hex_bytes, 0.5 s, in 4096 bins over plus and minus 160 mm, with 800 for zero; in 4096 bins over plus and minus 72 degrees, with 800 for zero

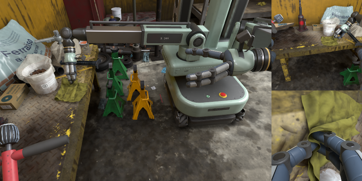R -364 548 688, 5 81 -58, 6 -58 -81, 0, tips 0 -6 146, 12 1 147, -12 4 148. L 147 265 388, -96 18 20, 20 0 98, 126, tips 0 75 145, 12 -74 147, -12 -74 147. Camera 1024, -3 68 73, 100 4 0

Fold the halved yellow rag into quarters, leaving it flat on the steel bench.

8017F180E8198087DAFF0800800800800800800800800800800800800800800800000800800800800800800800800800
